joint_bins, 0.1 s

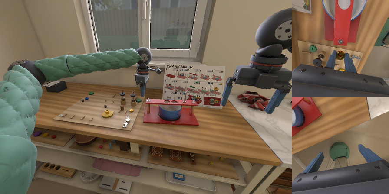R joints 113 49 -85 125 -65 99 -101, 557 -147 261, 0 0 -100, 0 -100 0, 110. L joints 107 56 -94 112 102 -95 156, 705 274 158, 0 1 -100, -99 -16 0, 26. Torso joints 505. Base. Camera 146 34 462, 82 33 -48, 37 -93 0

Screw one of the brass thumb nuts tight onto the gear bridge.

128 128 128 128 128 128 128 255 128 126 128 127 128 129 132 50 128 128 128 128
